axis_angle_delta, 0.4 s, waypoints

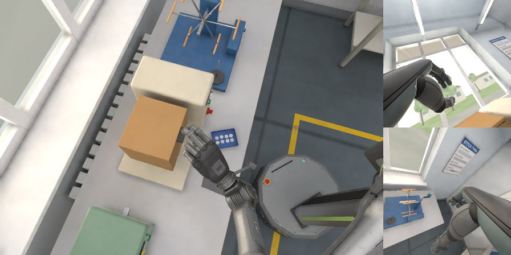R 708 20 880, 0 0 -100, 100 0 0, 114, tips 18 -13 147, 25 124 148, 5 125 149, -15 125 145, -33 123 122. L 437 643 421, 91 24 -34, -32 -13 -94, 30, tips 18 -32 148, 28 -79 150, 7 -80 149, -12 -48 79, -25 -46 71. Camera 220 757 1148, 30 -17 -94, -47 -89 1

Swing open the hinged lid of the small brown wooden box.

right position: 0.1 -0.1 -0.1; rotation: 0.73 -0.67 -0.18 0.1
left position: -1.8 0.4 -3.2; rotation: 0.36 -0.65 0.67 10.5; gripper: 3.0; thumb: 0.0 0.0 0.1; index: 0.0 0.0 0.0; middle: 0.0 0.0 0.0; ring: 0.0 0.0 0.0; little: 0.0 0.0 0.0
